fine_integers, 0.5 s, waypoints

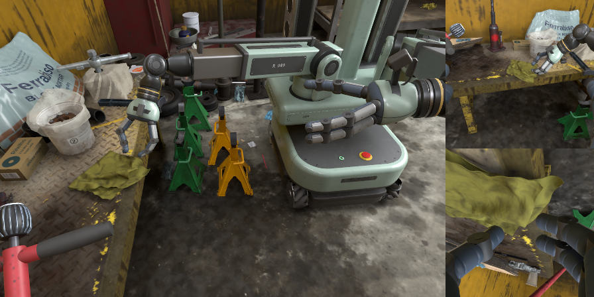R 338 -778 512, 58 -33 -74, 19 94 -27, 30, tips 0 -24 146, 12 23 146, -12 23 146. L 540 -370 759, -27 -95 -18, -96 28 0, 126, tips 0 75 145, 12 -74 147, -12 -74 147. Camera 916 -546 1024, -73 3 -68, 8 100 -4
33785,-77817,51195,1260,24518,-4282,2996,0,-2396,14556,1152,2323,14631,-1151,2295,14639,54024,-36984,75942,11083,-14748,9276,12610,0,7511,14546,1151,-7407,14654,-1151,-7407,14654

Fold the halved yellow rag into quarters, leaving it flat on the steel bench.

38159,-73825,51982,2308,25082,-11715,3034,0,-2369,14551,1151,2335,14625,-1152,2374,14602,53991,-37014,75956,11086,-14750,9275,12610,0,7516,14543,1151,-7410,14652,-1152,-7409,14652
